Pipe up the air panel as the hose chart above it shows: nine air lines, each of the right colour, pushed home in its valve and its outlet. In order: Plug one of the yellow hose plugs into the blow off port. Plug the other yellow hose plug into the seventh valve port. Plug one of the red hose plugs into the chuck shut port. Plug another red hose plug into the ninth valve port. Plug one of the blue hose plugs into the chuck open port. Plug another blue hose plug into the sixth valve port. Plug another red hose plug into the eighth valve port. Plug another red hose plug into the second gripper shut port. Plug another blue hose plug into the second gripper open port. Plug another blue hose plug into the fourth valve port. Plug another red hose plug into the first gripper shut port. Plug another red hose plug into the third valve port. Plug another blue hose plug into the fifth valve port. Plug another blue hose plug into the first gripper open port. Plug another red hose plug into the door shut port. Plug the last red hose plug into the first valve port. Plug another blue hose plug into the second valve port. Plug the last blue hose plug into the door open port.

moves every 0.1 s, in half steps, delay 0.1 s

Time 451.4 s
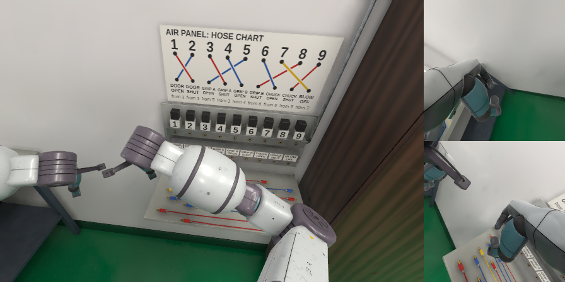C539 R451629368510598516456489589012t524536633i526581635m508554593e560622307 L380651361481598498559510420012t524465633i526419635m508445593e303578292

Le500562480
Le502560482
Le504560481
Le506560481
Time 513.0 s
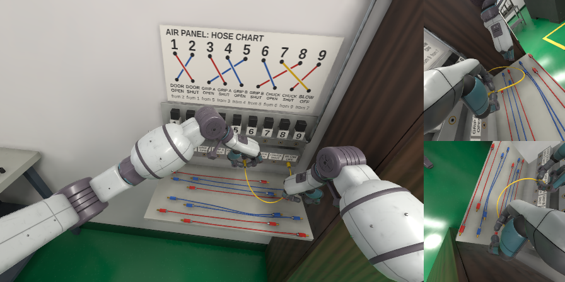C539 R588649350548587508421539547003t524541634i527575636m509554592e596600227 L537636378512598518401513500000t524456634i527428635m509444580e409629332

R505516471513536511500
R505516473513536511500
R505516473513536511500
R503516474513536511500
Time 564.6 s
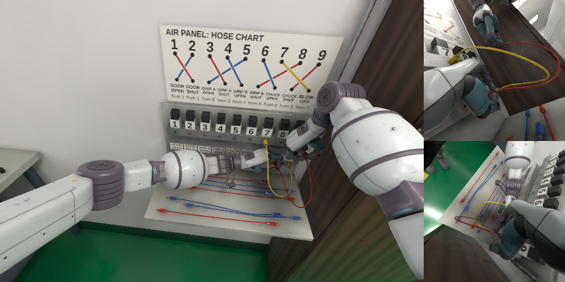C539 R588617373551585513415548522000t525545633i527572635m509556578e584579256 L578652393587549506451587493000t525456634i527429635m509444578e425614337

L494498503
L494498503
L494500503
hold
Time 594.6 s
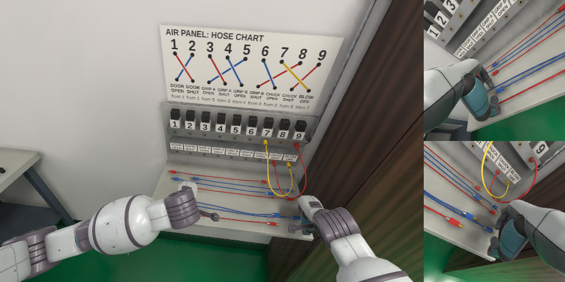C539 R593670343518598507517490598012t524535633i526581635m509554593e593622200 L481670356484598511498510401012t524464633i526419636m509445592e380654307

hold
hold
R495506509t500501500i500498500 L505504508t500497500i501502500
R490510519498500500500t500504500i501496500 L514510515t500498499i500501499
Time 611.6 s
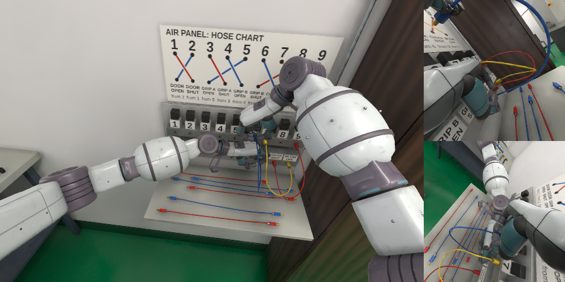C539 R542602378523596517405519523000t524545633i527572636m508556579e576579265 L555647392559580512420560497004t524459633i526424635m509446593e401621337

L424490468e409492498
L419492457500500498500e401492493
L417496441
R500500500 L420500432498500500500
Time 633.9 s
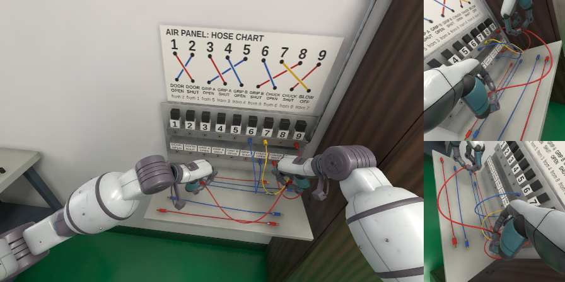C539 R572635357520597512437503577000t524545633i528572636m509555579e596603224 L499647363518596523427529438000t525455633i528428636m509444579e369651307

R480468516493466495500 L543496505508534481500
R480468516495464494500 L543496505508536481500
R482466516495466492500 L543498505508536481500
R480466516493466493500 L543498507508536479500
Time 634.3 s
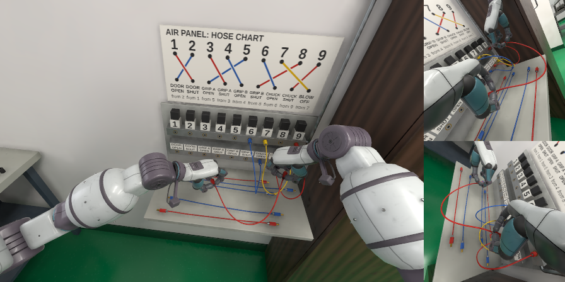C539 R568628361521597514420509559000t524545633i528572636m509555579e593598234 L509646363535591523418541460000t525455633i528428636m509444579e366647310

R480466516493466493500e483464550 L543498507508536479500
R480468518493466495500e481464548 L541496510508534481500
R482470520495470494500 L538496518506532483500
R486474522495474494500 L534498533506526485500
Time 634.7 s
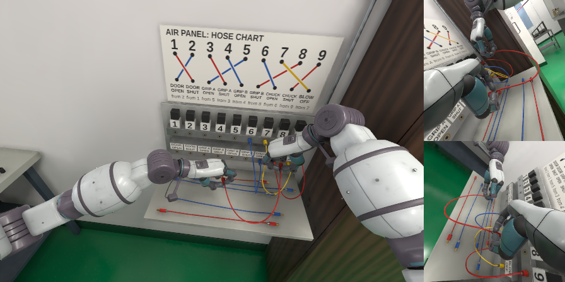C539 R564621364522596516408515537000t524545633i528572636m509555579e590592243 L518645364551584517417553484000t525455633i528428636m509444579e364640316

R491484529496482496500 L526498557505518489500
R498490534498490498500 L522498576501510494500
R502498536 L520500590
R504498536 L520504590
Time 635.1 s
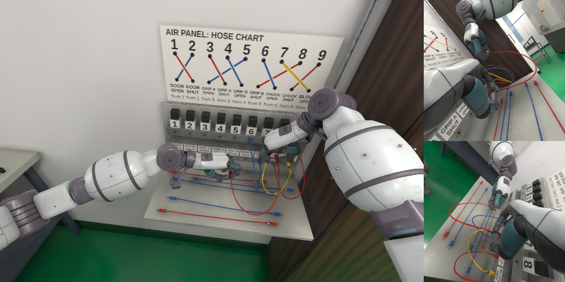C539 R562617370522596517404518523000t524545633i528572636m509555579e585587253 L525644374559580512420560497000t525455633i528428636m509444579e369634324

R503500528 L528508573
R502500518 L538514554498502500500e562496515
R501498508 L550524535e566500513
L557524522498502500500
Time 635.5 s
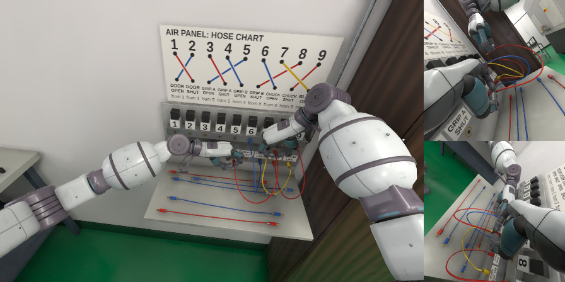C539 R562617376522596516404518523000t524545633i528572636m509555579e581585258 L530646389560580510420560497000t525455633i528428636m509444579e382633328

R500500500 L558528512
L554524512498500500500
L541520510498500500500
L527514507498500500500
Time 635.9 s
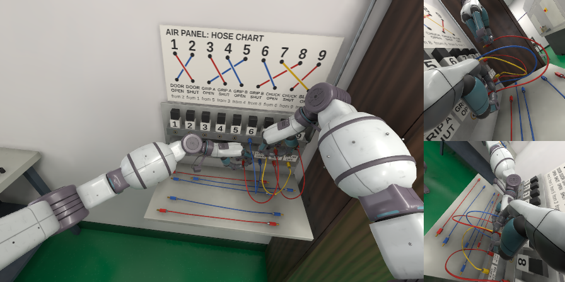C539 R562617376523596517404518523000t524545633i528572636m509555579e581585258 L542651393560580508420560498000t525455633i528428636m509444579e396634329

hold
hold
L500500498
hold
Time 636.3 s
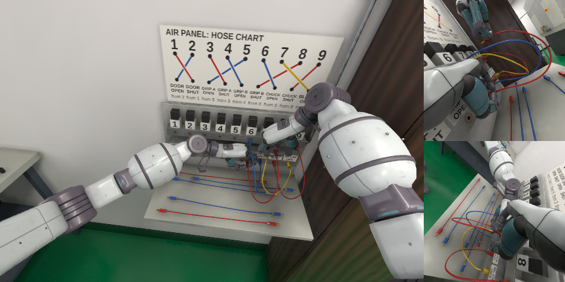C539 R562617376523596517404518523000t524545633i528572636m509555579e581585258 L545653394560580507420560497000t525455633i528428636m509444579e400634329

hold
hold
L498498504
L497496508498502502500
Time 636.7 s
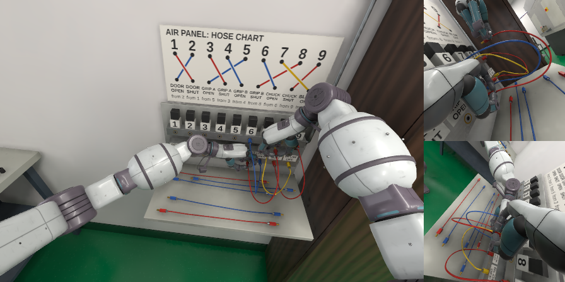C539 R562617376523596517404518523000t524545633i528572636m509555579e581585258 L546653394560580507420560497000t525455633i528428636m509444579e400634328

L497494510
L499498508
L500502504
hold
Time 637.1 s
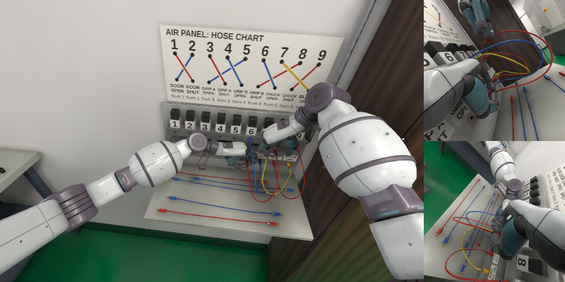C539 R562617376523596517404518523000t524545633i528572636m509555579e581585258 L545653395559580506419559498000t525455633i528428636m509444579e401633329

L496498504
L494498505
L494496505
L494496505
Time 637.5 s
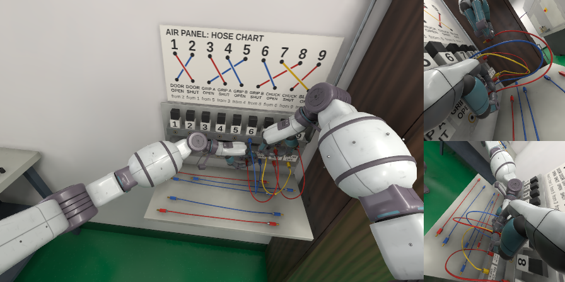C539 R562617376523596517404518523000t524545633i528572636m509555579e581585258 L545652395559580506419559498000t525455633i528428636m509444579e401633329

L498498504
L502502504
L504506504
L504506504
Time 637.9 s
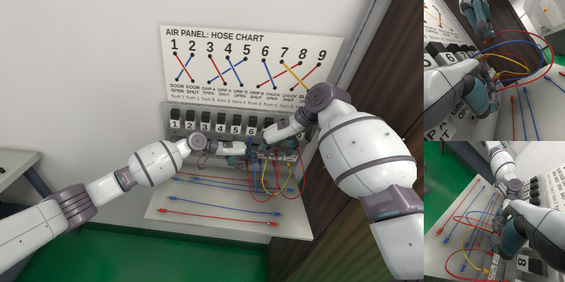C539 R562617376523596517404518523000t524545633i528572636m509555579e581585258 L545652395559580506419559498000t525455633i528428636m509444579e401633329

L506506503
L506504503
L500502504
L496498504
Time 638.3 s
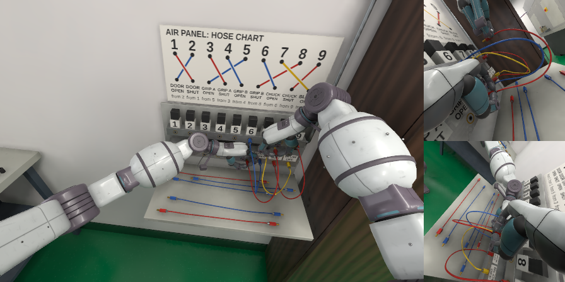C539 R562617376523596517404518523000t524545633i528572636m509555579e581585258 L546653395559580506419559498000t525455633i528429636m509444579e402633329

L492496505
L492494505
hold
hold
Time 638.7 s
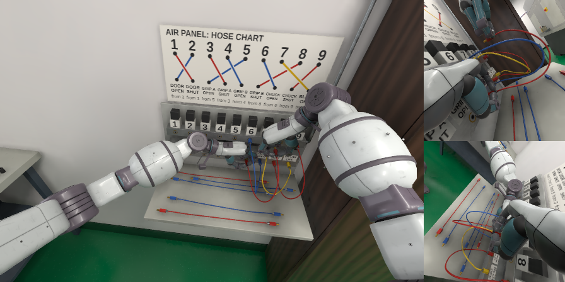C539 R562617376523596517404518523000t524545633i528572636m509555579e581585258 L545653396559581506419559497000t525455633i528429636m509444579e401633329

hold
L498498504t501491496i501510494
L497498506502498500500t502486493i502515491
L495498509504496500500t502485492i503516490
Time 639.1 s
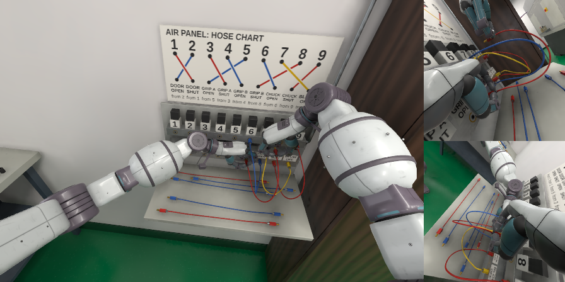C539 R562617376523596517404518523000t524545633i528572636m509555579e581585258 L545652396559581506419559497000t526455633i527429635m509444579e402633329

L493498509506496499500t501483492i503517490
L493496509508496499500i504517490
L493496509508496499500
L494498505504496498500
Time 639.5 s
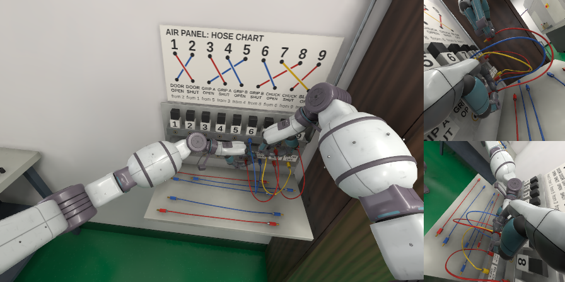C539 R562617376522596517404518523000t524545633i528572636m509555579e581585258 L545652397559580511420560498000t526455634i528429636m509444579e400633329

L495498507
hold
hold
L495498507
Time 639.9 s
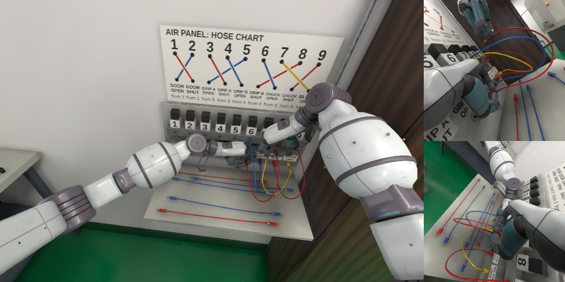C539 R562617376522596517404518523000t524545633i528572636m509555579e581585258 L545652397560579512420560498000t526455634i527429636m509444579e399634329

hold
hold
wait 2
L495498509502498500500
L495496513506496499500
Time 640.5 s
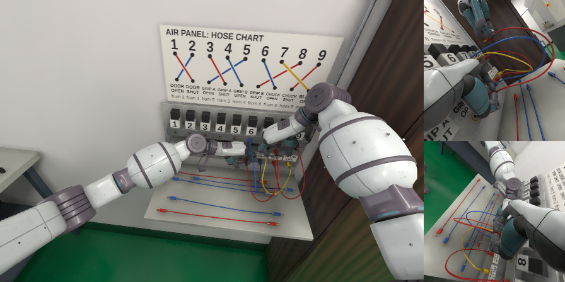C539 R562617376522596517404518523000t524545633i528572636m509555579e581585258 L544652397560579512420560498000t526455634i527429636m509444579e399634329

L492496515510492499500
L490494515512490499500e478494502
L490492515514488498500e476494503
L490492517516488498500
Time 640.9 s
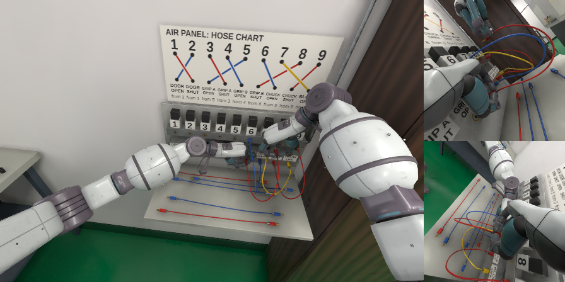C539 R563617376522596517404518523000t524545633i528572636m509555579e581585258 L544652398559578520420561498000t526455634i527429636m509445579e397634328

hold
hold
hold
L489496513
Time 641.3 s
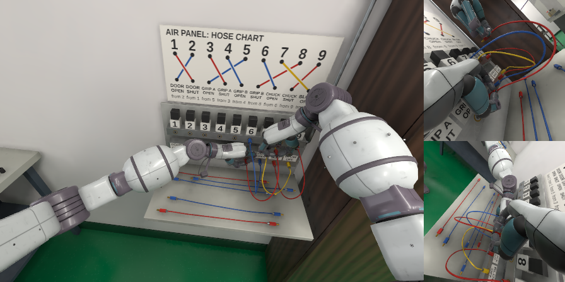C539 R563617376522596517404518523000t524545633i528572636m509555579e581585258 L544651399559577526421561499000t527455634i527429636m509445579e395634328

Lt500488493i503513492
L491496511t500496498i501504498
L493496509t500501500i499500500
L494498505i499499500
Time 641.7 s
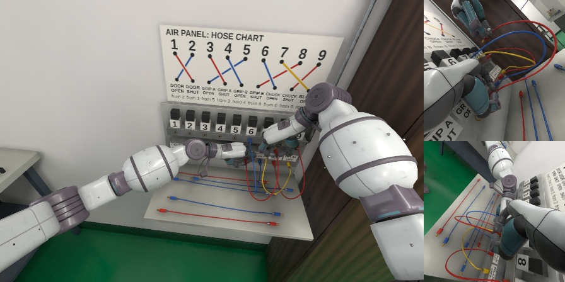C539 R562617376522596517404518523000t524545633i528572636m509555579e581585258 L544651399559577527421561499000t527456634i528428637m509445579e395634328

L498500500t500501500
L501502490492504501500t500501500i500500499
L502504480484510502500t500504500i500497499
L501502474482514502500t500505500i499496499
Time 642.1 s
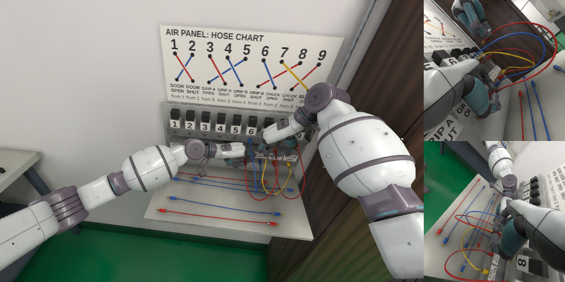C539 R562617376523596517404518523000t524545633i528572636m509555579e581585258 L543651398559577524421561498001t527457634i527427637m509445579e394634328

L501502476484512502500t500503500m500501503
L500500486488508501500t499500499i500499499m500501507
Lt498499499i500501499m500502509
Lt498499499m500501509
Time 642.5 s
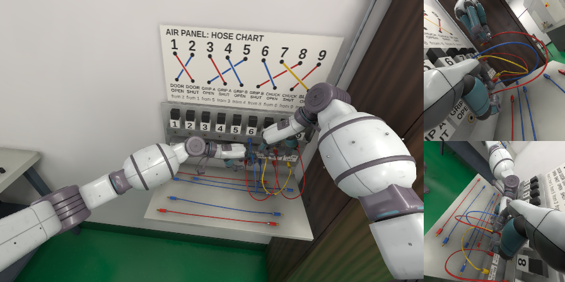C539 R562617376523596517404518523000t524545633i528572636m509555579e581585258 L543652393559580512420560498006t526460634i526423636m509446584e396634329

Lt498499500m500500507
Lt499498500i500502500m500499505
Lt499496500i500505500
Lt500496500i501505500
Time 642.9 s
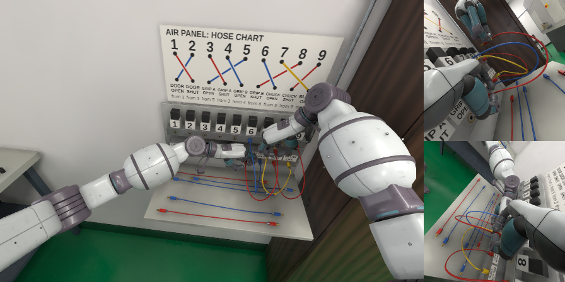C539 R562617376523596517404518523000t524545633i528572636m509555579e581585258 L544652393559580511420560498003t524459633i526425635m509446592e396634329

L502498500502500498500t500496500i501505500
Lt500497500i501505500
Lt500497500i500505500
L500498504500498500500t500496500i500505500
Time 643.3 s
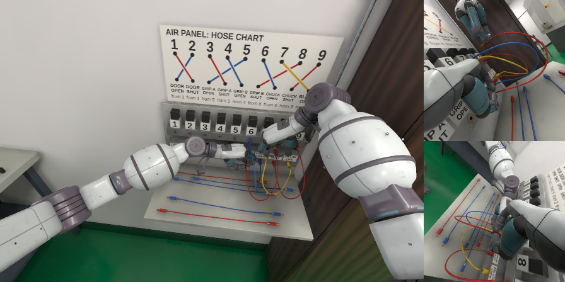C539 R562617376523596517404518523000t524545633i528572636m509555579e581585258 L544652393560579512420560498000t524455633i528431636m509446593e396634328

L501498508t500496500i500505500
L502500514t500496500i501505499
L500500520t499495499
L497500526t499497498i500502498
